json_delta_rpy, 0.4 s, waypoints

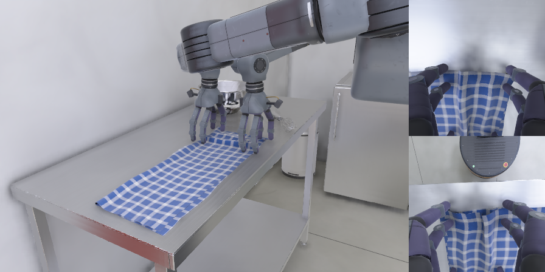R 437 -132 22, -7 -1 -100, 1 100 -1, 109, tips 22 -64 176, 22 64 176, -22 64 176, -22 -63 176. L 643 -140 21, 7 -1 -100, 0 -100 1, 120, tips 22 69 176, 22 -70 176, -22 -69 176, -22 70 176. Camera 16 858 453, 51 -78 -35, -85 -53 -4

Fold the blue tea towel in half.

{"right": {"position": {"x": 0.0, "y": -0.2, "z": -1.9}, "rotation": {"roll": 0.0, "pitch": -0.1, "yaw": 0.0}, "thumb": {"thumb_x": 0.0, "thumb_y": -0.2, "thumb_z": 0.0}, "index": {"index_x": 0.0, "index_y": 0.4, "index_z": 0.0}, "middle": {"middle_x": 0.0, "middle_y": 0.4, "middle_z": 0.0}, "ring": {"ring_x": 0.0, "ring_y": -0.4, "ring_z": 0.0}}, "left": {"position": {"x": 0.4, "y": -0.1, "z": -3.0}, "thumb": {"thumb_x": 0.0, "thumb_y": 0.2, "thumb_z": 0.0}, "index": {"index_x": 0.0, "index_y": -0.4, "index_z": -0.1}, "middle": {"middle_x": 0.0, "middle_y": 0.2, "middle_z": -0.4}, "ring": {"ring_x": 0.0, "ring_y": -0.5, "ring_z": -0.4}}}
